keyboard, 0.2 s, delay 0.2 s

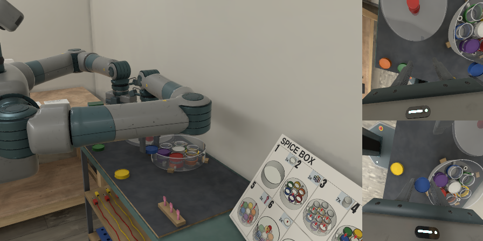R -107 548 1161, -1 100 -1, 72 1 69, 54. L -231 546 1301, 1 100 1, 85 0 -53, 68. Base. Camera 646, 1 35 94, 100 -2 0

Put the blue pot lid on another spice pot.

R> d17 f3 w38 q3 x13 L> a40 f9 w21 q7
